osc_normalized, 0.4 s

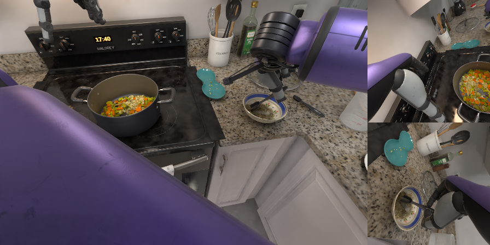R 781 82 111, 28 -45 -85, 87 50 2, 0, tips 29 63 196, 31 99 198, 11 79 109, -17 75 98, -39 73 89. L 462 751 313, 0 0 -100, -100 0 0, 168, tips 26 19 216, 37 -182 218, 7 -183 219, -22 -184 213, -49 -181 180. Camera 120 47 549, 56 40 -73, 57 -82 -1

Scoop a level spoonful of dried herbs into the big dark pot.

[0.042, -0.092, -0.147, 0.394, 0.208, 0.004, 1.00, 0.000, 0.000, 0.000, 0.000, 0.000, 0.000, 0.000, 0.000, 0.000, 0.000, 0.000, 0.000, 0.000, 0.000, 0.000, -0.001, 0.000, 0.000, 0.000, 0.000, 0.000, -1.00, 0.000, 0.000, 0.000, 0.000, 0.000, 0.000, 0.000, 0.000, 0.000, 0.000, 0.000, 0.000, 0.000, 0.000, 0.000]
